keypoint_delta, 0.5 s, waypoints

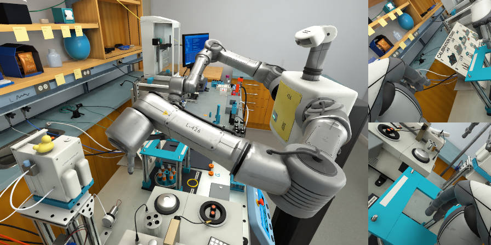R -45 485 830, -2 100 -2, -30 -2 -95, 68, tips 12 9 134, 26 93 136, 7 94 136, -11 43 71. L -167 380 505, -12 96 24, 44 26 -86, 104, tips 9 10 133, 25 -112 135, 6 -113 135, -11 -113 131. Base. Camera 731, 1 46 89, 100 -3 0

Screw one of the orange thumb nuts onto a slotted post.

R505497537508499490493499511t501504500i500495500m500495500r500500500 L499500500501501499500502499t500500500i500500500m500500500 B500500500
